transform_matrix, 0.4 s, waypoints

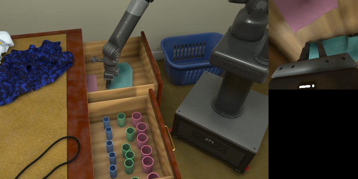R 556 472 23, 13 7 -99, 51 -86 0, 28. Camera -87 1171 977, 39 -57 -73, -83 -56 0
matrix: 0.851 0.510 0.127 0.556 0.504 -0.860 0.075 0.472 0.148 0.000 -0.989 0.023; gripper: 0.028

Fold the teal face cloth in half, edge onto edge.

matrix: 0.851 0.510 0.128 0.556 0.504 -0.860 0.075 0.472 0.148 0.000 -0.989 0.020
